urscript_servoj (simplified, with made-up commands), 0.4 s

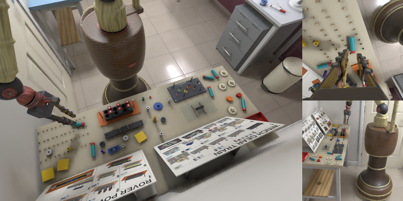R joints 59 31 22 92 24 44 47, 383 -436 87, 17 26 -95, -82 57 1, 23. Torso joints 250. Base. Camera 812 -298 774, -38 29 -88, 57 82 2
servoj([1.0320, 0.5427, 0.3908, 1.6114, 0.4143, 0.7739, 0.8232])
rq_move(210)
set_torso([0.250])
set_base([0.000, 0.000, 0.0000])

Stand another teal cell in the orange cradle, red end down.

servoj([1.0305, 0.6024, 0.3680, 1.6118, 0.4222, 0.7447, 0.7863])
